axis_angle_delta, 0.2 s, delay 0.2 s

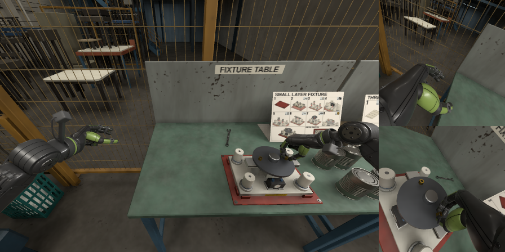R 488 -415 140, 0 -1 -100, 85 53 -1, 4, tips 16 41 123, 24 61 125, 6 58 124, -10 40 60, -21 40 55. L 516 303 234, 55 -61 -57, -74 -67 0, 63, tips 15 -8 124, 24 -86 126, 6 -86 125, -10 -40 66, -21 -39 59. Base. Camera 109 -1 583, 80 0 -59, 0 -100 0

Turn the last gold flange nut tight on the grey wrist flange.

right position: 0.1 0.5 0.1; rotation: 0.00 -0.01 -1.00 44.7; gripper: 0.0; thumb: 0.2 1.2 -0.5; index: -0.1 -0.6 -0.2; middle: 0.0 -0.6 -0.2; ring: 0.0 0.1 -0.4; little: 0.0 0.1 -0.3
left position: 0.1 0.0 0.0; gripper: 6.4; thumb: 0.0 0.0 0.0; index: 0.0 0.0 0.0; middle: 0.0 0.1 0.0; ring: 0.0 0.0 0.0; little: 0.0 0.0 0.0
base: 0.0 0.0 0.0
